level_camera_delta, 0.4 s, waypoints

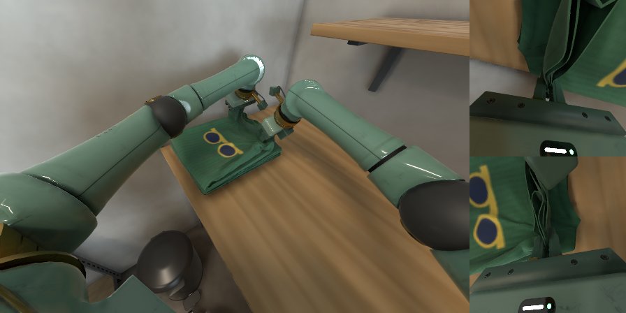R 105 336 445, -27 86 43, 82 -4 58, 7. L 8 336 588, -18 93 33, -81 5 -58, 8. Base. Head 28 44. Camera 422, 0 69 72, 100 0 0

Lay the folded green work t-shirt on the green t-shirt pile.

R501501501500500500499 L501501501500500500498 B500500500 E500500
